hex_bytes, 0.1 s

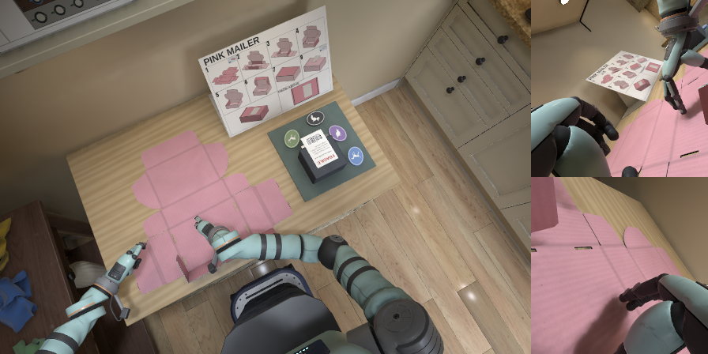R -183 1049 107, -1 100 0, -76 -1 64, 81, tips 13 -11 103, 18 89 104, 3 90 106. L -360 970 41, 23 86 45, -39 51 -77, 21, tips 13 -16 90, 14 -62 92, 5 -37 62. Base. Camera 1940, 0 96 27, 100 0 0

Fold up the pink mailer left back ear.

8137F88017FF8048700008008008008008008008008008007FD81280B80984A869BD9800800800800800800800800800800800800
